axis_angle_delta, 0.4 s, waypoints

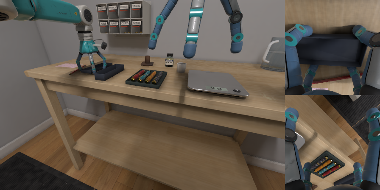R 418 29 154, 0 0 -100, 0 100 0, 126, tips 0 -73 123, 72 0 123, 0 72 123, -72 0 123. L 622 455 17, 5 0 -100, -71 -70 -3, 86, tips 0 50 124, 50 0 124, 0 -49 124, -49 0 123. Head 20 28. Camera 163 31 176, 83 30 -47, 34 -94 0

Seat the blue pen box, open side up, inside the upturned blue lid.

right position: 0.0 0.0 0.0; rotation: -0.11 -0.99 -0.02 0.1
left position: -0.9 -2.2 4.8; rotation: -0.65 -0.75 0.14 0.3; gripper: 9.2; thumb: 0.0 0.2 0.0; index: 0.2 0.0 0.0; middle: 0.0 -0.3 0.0; ring: -0.4 0.0 0.0
head: -0.1 0.0
